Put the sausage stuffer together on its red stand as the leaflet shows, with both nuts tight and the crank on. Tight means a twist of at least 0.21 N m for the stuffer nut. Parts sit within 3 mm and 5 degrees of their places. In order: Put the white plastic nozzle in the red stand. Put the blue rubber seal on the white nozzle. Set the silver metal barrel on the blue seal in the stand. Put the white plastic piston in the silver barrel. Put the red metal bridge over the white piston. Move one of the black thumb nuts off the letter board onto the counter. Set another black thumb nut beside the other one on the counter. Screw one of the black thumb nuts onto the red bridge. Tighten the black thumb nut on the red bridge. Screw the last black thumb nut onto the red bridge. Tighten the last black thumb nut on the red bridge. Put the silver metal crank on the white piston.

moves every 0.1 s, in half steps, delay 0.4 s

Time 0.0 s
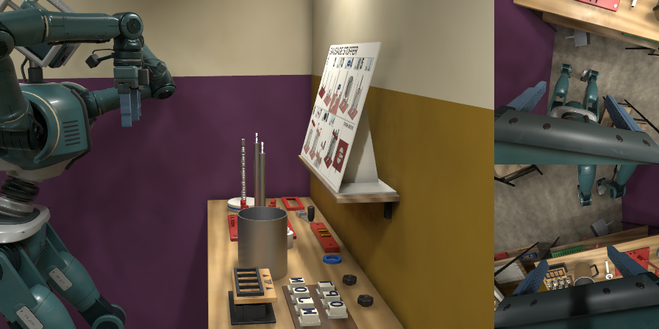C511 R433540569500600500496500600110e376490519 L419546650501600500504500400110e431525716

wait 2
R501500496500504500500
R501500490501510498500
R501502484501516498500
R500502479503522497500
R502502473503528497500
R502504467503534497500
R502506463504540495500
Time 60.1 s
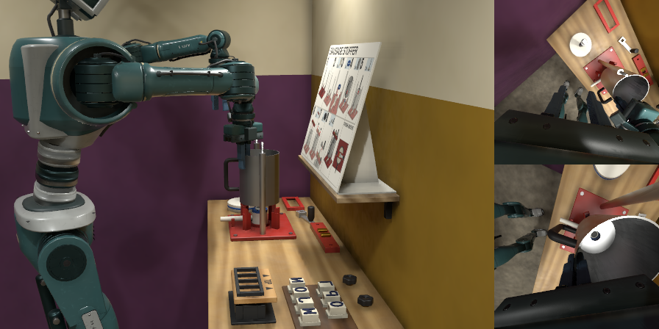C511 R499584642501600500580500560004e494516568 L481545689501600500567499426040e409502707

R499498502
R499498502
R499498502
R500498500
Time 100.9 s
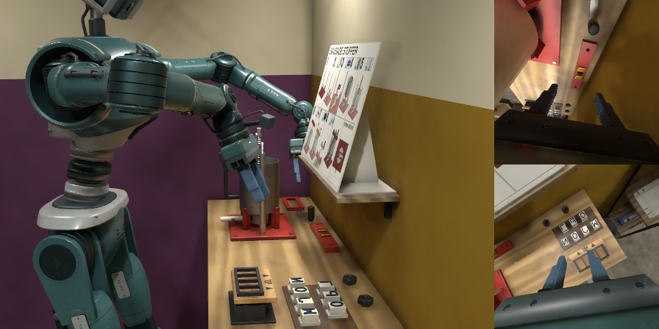C511 R507574524540591489474500404040e457511462 L549594641508588453600494506069e483509690

L500518494
L501526490e503526499
L501532490
L502538488e505536491
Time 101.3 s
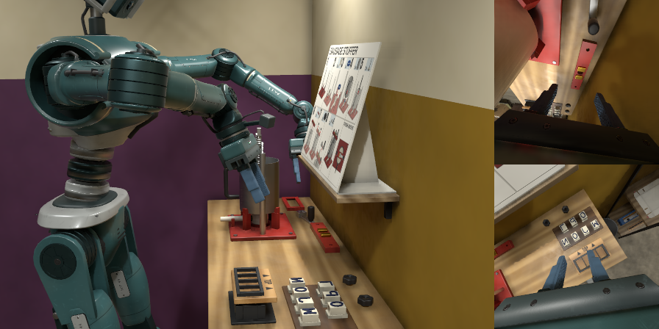C511 R507575524540591489474500404040e457511462 L549594641508588453600494506071e483509690

L504538480
L502540480500500500503
L502538480
L502538480500500500494
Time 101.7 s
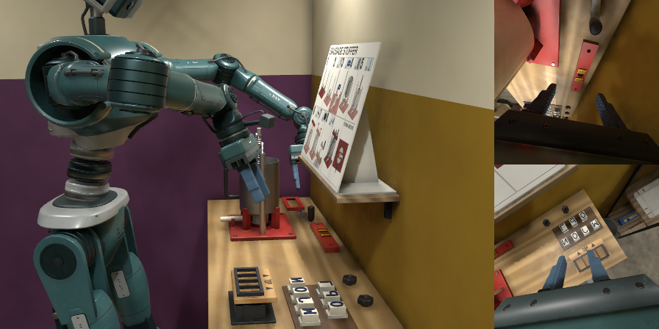C511 R507574524540591489474500404040e457511462 L549600639508588453600495506074e485515688

L501538477
L503536478
L505534478
L505532477
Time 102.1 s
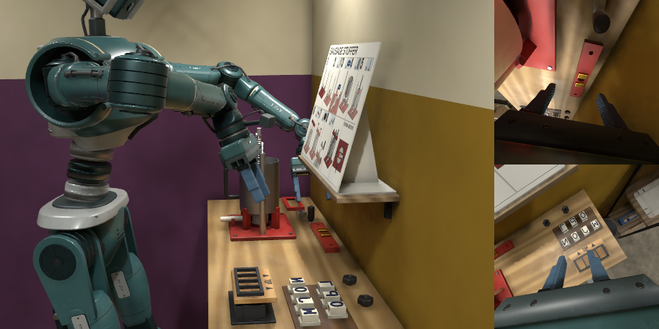C511 R507574524540591489474500404040e457511462 L550608635507588453600495506077e487519685

L503530478
L504522482
L503512490
L501506496
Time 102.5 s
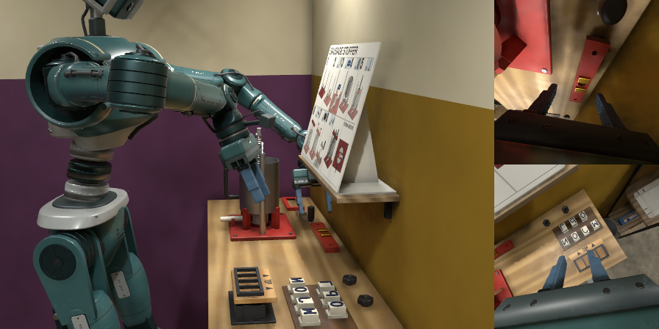C511 R507574524540591489474500404040e457511462 L550616630507588453600495505072e489525681

hold
hold
hold
L500500500
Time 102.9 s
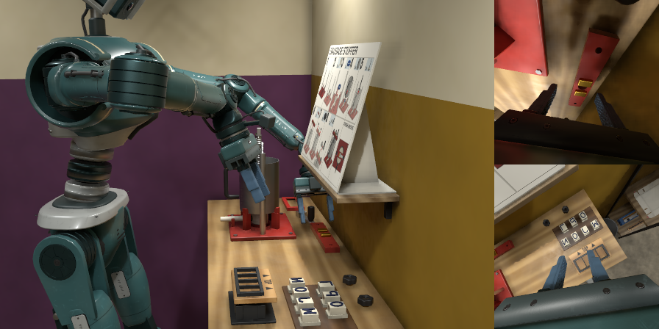C511 R507575524540591489474500404040e457511462 L551621626507588453600495505072e491528677

L502502501
L503506499
L503508497
L502510494
L502510494
L504512495
L503510497
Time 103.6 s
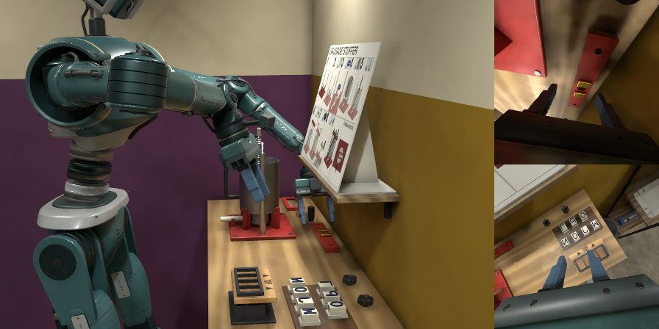C511 R507574524540591489474500404040e457511462 L551621626507588453600495505072e491529676

L501510498
L499510497
L499510496
L501510496
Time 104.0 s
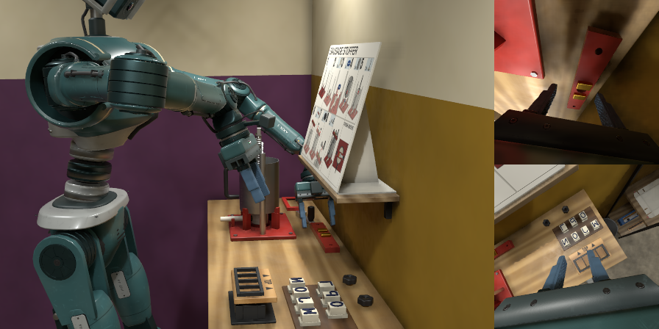C511 R507574524540591489474500404040e457511462 L552624625507588453600495505072e492531674

L502510494
L502510494
L502510494
L501510496
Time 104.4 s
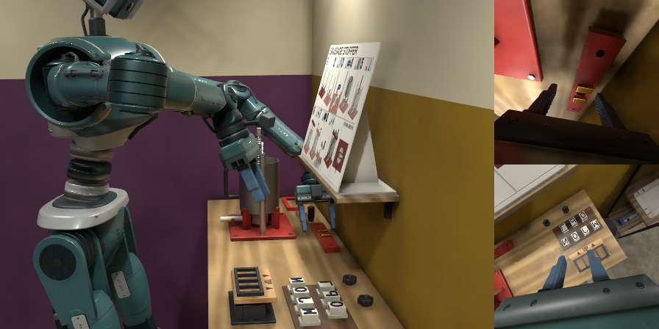C511 R507574524540591489474500404040e457511462 L552626624507588453600495505072e492533673

L501508496
L501506498
hold
L500502500
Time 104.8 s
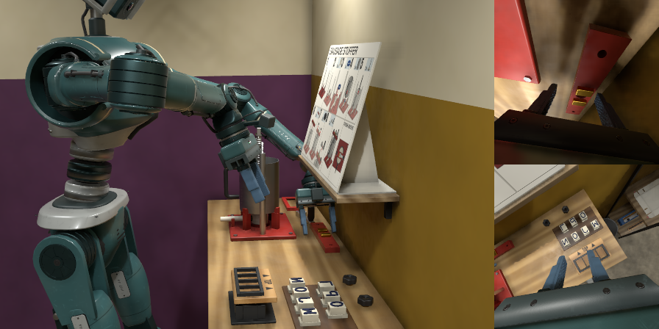C511 R507574524540591489474500404040e457511462 L552628623507588453600495505072e492535671

hold
hold
L500500500500500500496
L498500499
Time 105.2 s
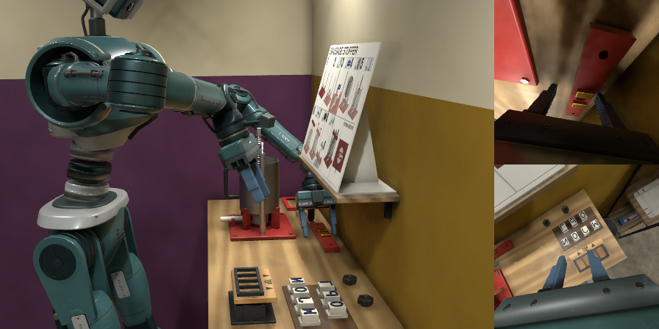C511 R507574524540591489474500404040e457511462 L553630623507588453600495505072e492536670

L498500499499500502492
L498500499
L495502496501500504494
L493502496500500506500
L493502496498500506494
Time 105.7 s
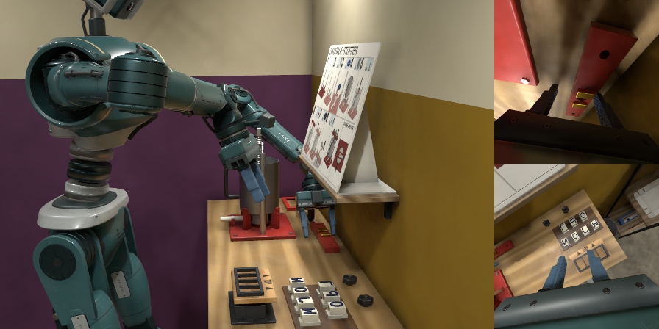C511 R507574524540591489474500404040e457511462 L552629623507588453600495506062e492536670

L495502496499500504500
L496504499
L498502499
hold
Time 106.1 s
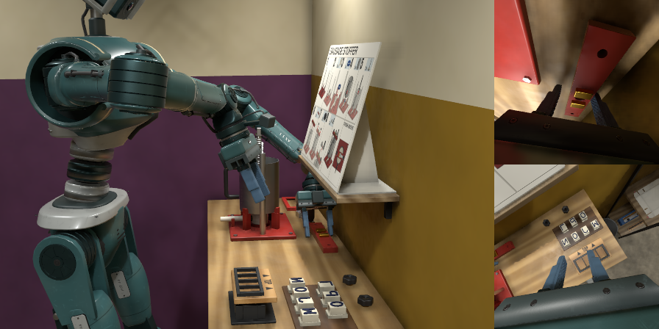C511 R507575524540591489474500404040e457511462 L552630622504588452600498506052e493536669

L500500500500500500494
hold
L498500499500500500460
L500500500500500500460
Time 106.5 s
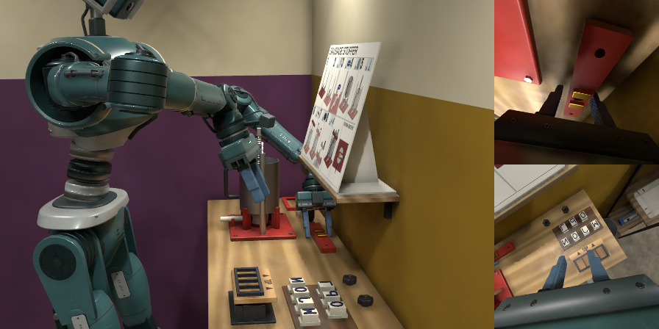C511 R507575524540591489474500404040e457511462 L551630622503588452600499506050e493537669

L500500500500500500490
L500500500500500500490
L500500500500500500490
hold
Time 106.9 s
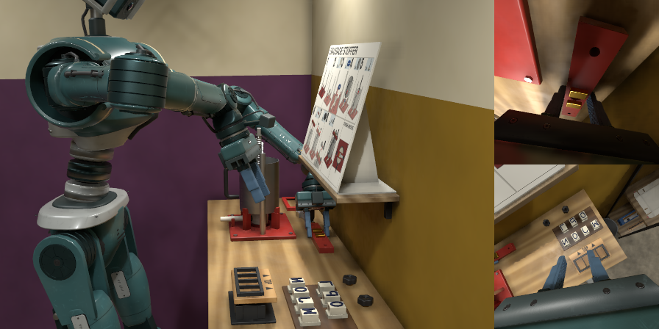C511 R507575524540591489474500404040e457511462 L551630622504588452600499506040e493537669

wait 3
L499498502
L499494504
L498488506
L498482506
L499480508500500500500
L499480508
L498484506
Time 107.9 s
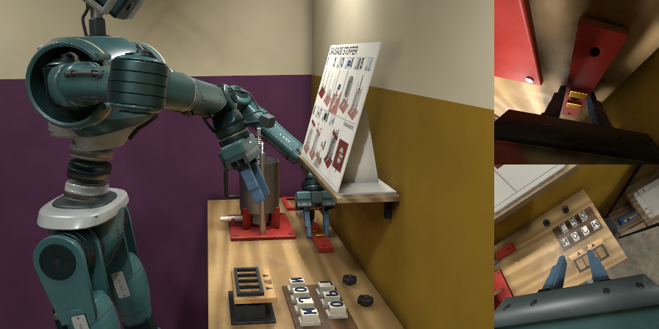C511 R507575524540591489474500404040e457511462 L551630622503588452600499506040e492537670

L499490504
L501494503
hold
hold
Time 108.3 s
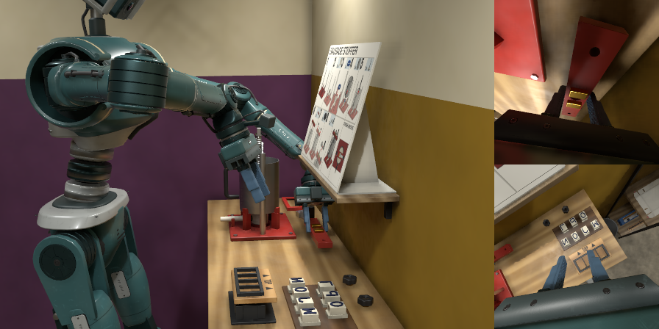C511 R507575524540591489474500404040e457511462 L550626624503588453600499506040e492533673

hold
hold
L497490503
L496482507
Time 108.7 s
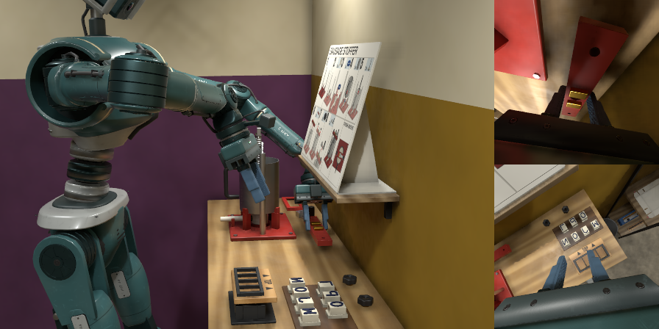C511 R507575524540591489474500404040e457511462 L550626624503588452600499506040e492533673

L494474513e499474516
L491468516
L493458517
L491454514
L493452517
L493454521
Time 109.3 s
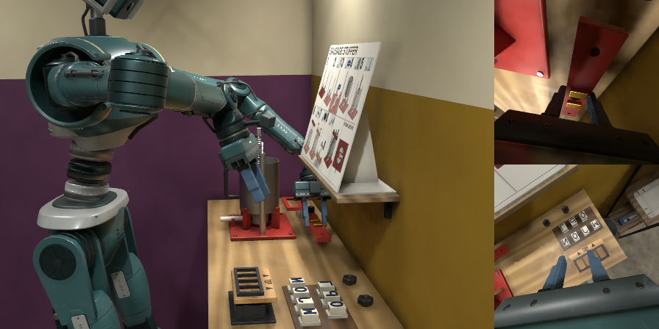C511 R507574524540591489474500404040e457511462 L549622626503588452600499506040e491528677

L495458523
L496460526
L495462530
L493462534
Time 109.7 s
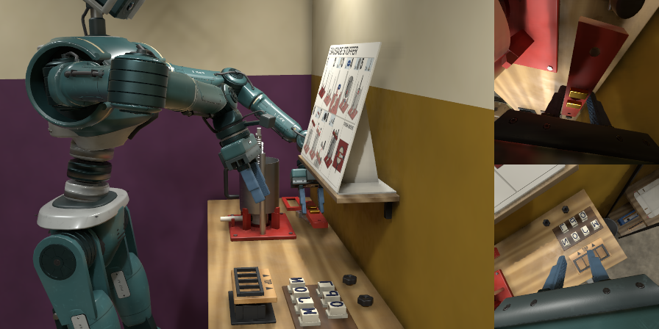C511 R507575524540591489474500404040e457511462 L548612630504588453600499506040e488521683

L495464534
L497464535
L495466530
L494464525
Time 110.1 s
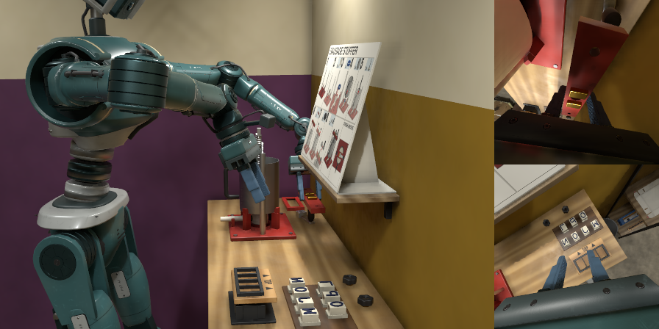C511 R507575524540591489474500404040e457511462 L546604636503588452600499506040e484516688

L493462523
L493460523
L493458521
L495454522
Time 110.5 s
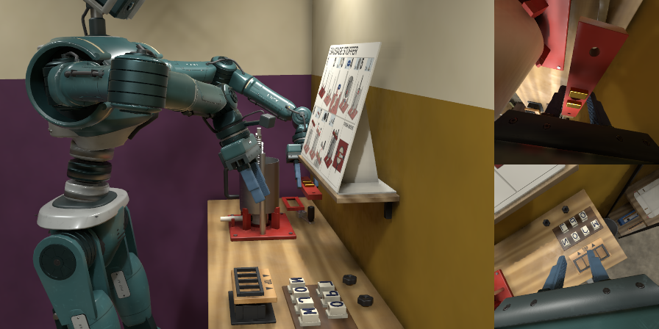C511 R507575524540591489474500404040e457511462 L546597643503588452600499506040e481514692

L493454521
L493454521
L494456517
L496456513
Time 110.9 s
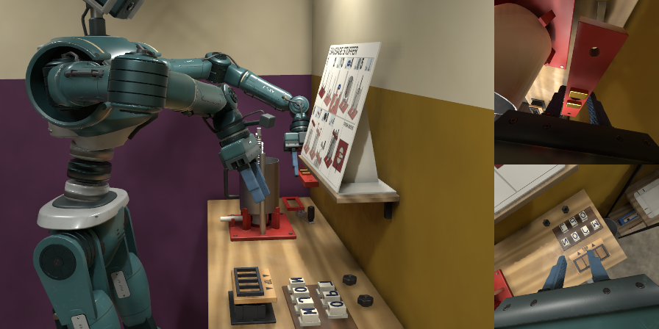C511 R507575524540591489474500404040e457511462 L544589648503588452600499506040e477510696

L494454511
L491452508
L489452503
L490450499
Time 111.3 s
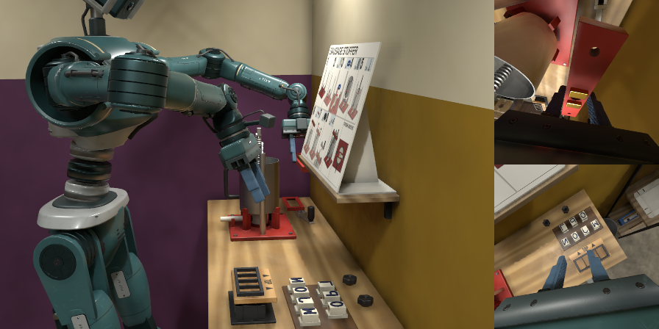C511 R507575524540591489474500404040e457511462 L543579652503588452600499506040e472507700

L490448499
L489446501
L485444499
L480444498
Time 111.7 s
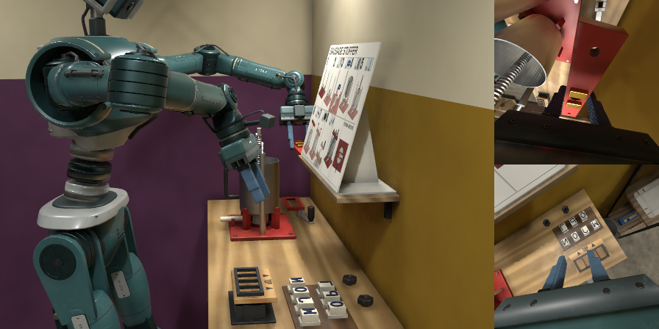C511 R507575524540591489474500404040e457511462 L541570654503588453600499506040e469505702

L478452495
L475462494
L473474493
L472484495
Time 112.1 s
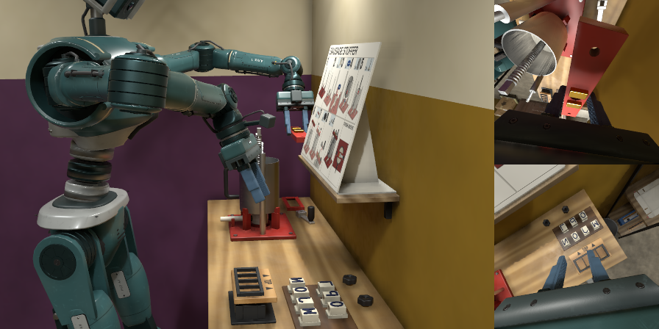C511 R507575524540591489474500404040e457511462 L538558654503588453600499506040e466502704

L469492498
L465496499
L461498498
L459498495
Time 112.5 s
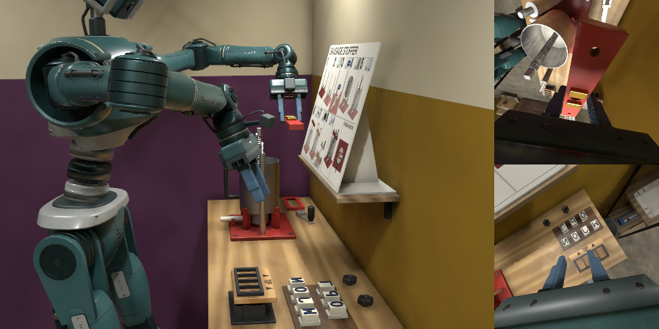C511 R507575524540591489474500404040e457511462 L533550652503588453600499506040e461501706

L454498493
L450496492
L453494495
L459494497
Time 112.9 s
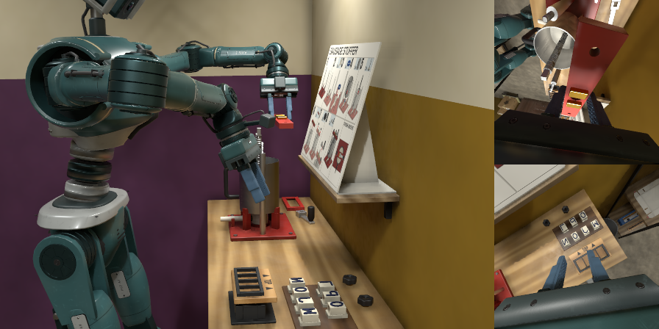C511 R507575524540591489474500404040e457511462 L526550652503588453600499506040e455503710

L468498500499500502500
L479500501
hold
hold
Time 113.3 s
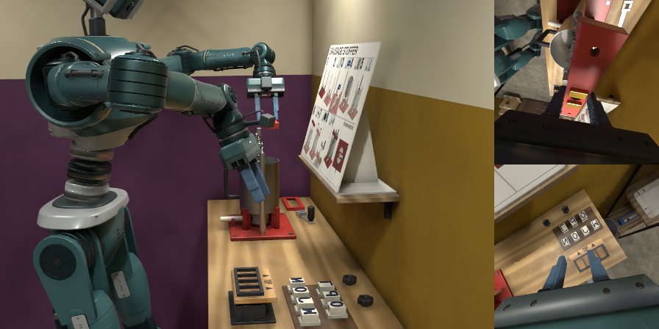C511 R507575524540591489474500404040e457511462 L515549651504588453600499506040e447507713

hold
hold
hold
hold
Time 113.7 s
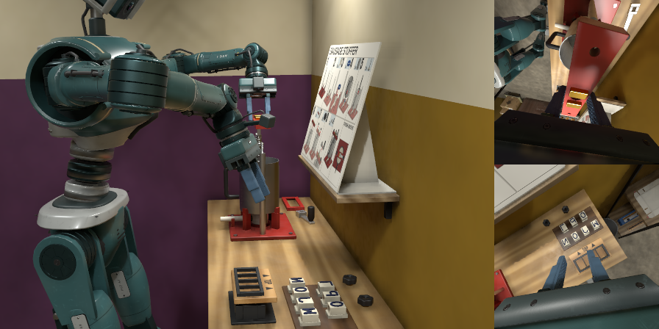C511 R507575524540591489474500404040e457511462 L511549651503588452600500506040e444510714

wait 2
L498498499
L494500498
L494502498
L498504499
L499508502
L499510502
L497510501
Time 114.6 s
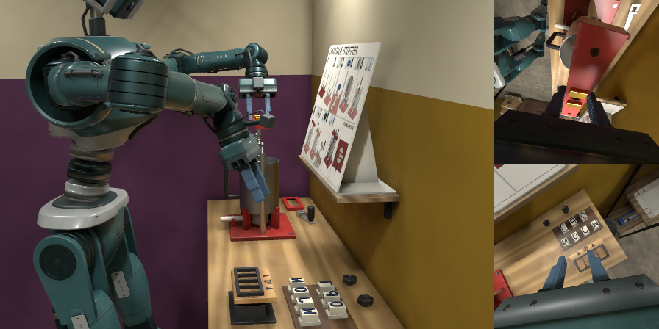C511 R507575524540591489474500404040e457511462 L510550650503588452600500506040e443510714

L498508499
L498508499
L500506500
L500506500
